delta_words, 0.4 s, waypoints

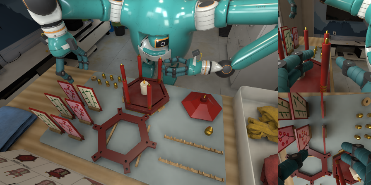R -248 320 401, 0 100 0, 33 0 95, 60, tips 0 -39 145, 12 38 147, -12 38 147. L 97 401 522, -95 8 29, 29 0 96, 40, tips 0 29 145, 12 -28 147, -12 -28 147. Base. Camera 1340, -5 74 67, 100 7 0

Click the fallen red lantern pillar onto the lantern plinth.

R right 0 open 1t500500500i500500500m500500500 L right 26 up 81 near 24 tipnear 3 cw 2 tipright 9t500499500i500500500m500500500 B500500500
